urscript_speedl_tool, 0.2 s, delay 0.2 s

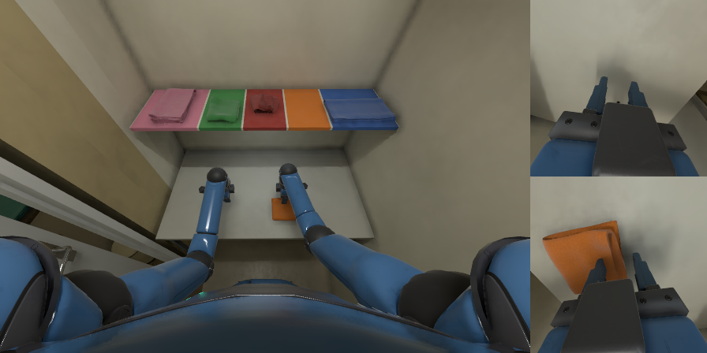R 100 836 464, 0 100 -1, 0 1 100, 50. L -188 785 442, 0 99 17, 3 17 -98, 40. Base. Head 0 54. Camera 1694, 0 81 58, 100 0 0

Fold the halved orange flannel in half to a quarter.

speedl(in_tool([0.005, -0.025, -0.077, -0.15, 0.00, 0.00]), a=5) # right
rq_move(102) # right
speedl(in_tool([0.000, 0.000, 0.000, 0.00, 0.00, 0.00]), a=5) # left
rq_move(146) # left
set_base([0.000, 0.000, 0.00])
set_head([0.00, 0.00])
